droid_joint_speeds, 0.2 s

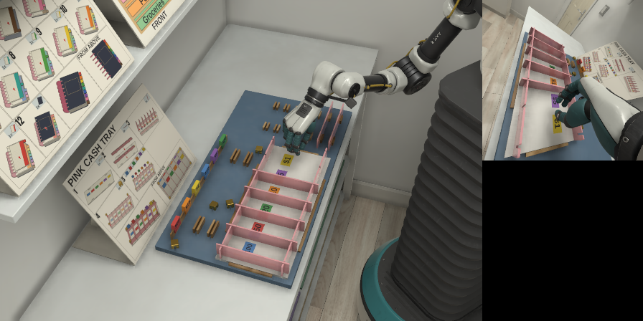R joints 4 20 111 25 -70 -5, 478 -289 108, 11 2 -99, 97 21 11, 13, tips 15 33 124, 24 61 125, 6 60 125, -10 41 66, -21 39 59. Torso joints 457. Base. Camera 1239 682 1261, -36 -62 -70, -85 52 -2

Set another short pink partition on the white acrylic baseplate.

[-0.43, 0.09, 0.36, -0.55, 0.08, 0.86, 0.87, 0.000, 0.000, 0.000, 0.000, 0.000, 0.000, 0.000, 0.000, 0.000, 0.000, 0.000, 0.000, 0.000, 0.000, 0.000, 0.000, 0.000, 0.000, 0.00]
